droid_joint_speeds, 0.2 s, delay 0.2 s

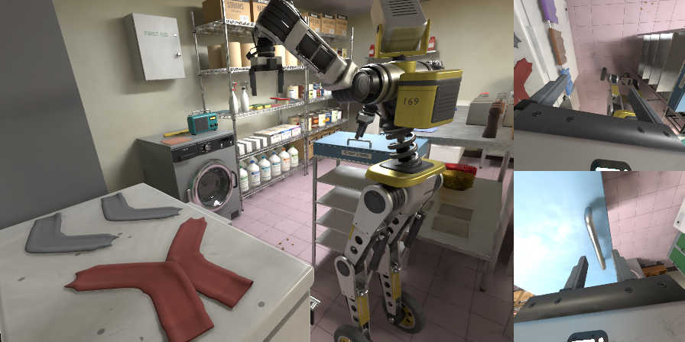R joints 104 69 -124 136 -117 61 57, 353 -236 943, 28 8 -96, -28 96 0, 44. L joints -6 125 25 109 128 -93 30, 345 332 1214, 0 0 -100, 0 -100 0, 110. Torso joints 467. Base. Camera -509 896 1266, 81 -47 -34, -52 -85 -6

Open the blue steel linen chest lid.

[-0.23, -0.11, 0.04, -0.14, -0.08, -0.06, 0.03, 0.63, 0.00, -0.01, -0.01, 0.01, -0.01, 0.01, 0.01, 0.00, 0.005, 0.000, 0.000, 0.00]
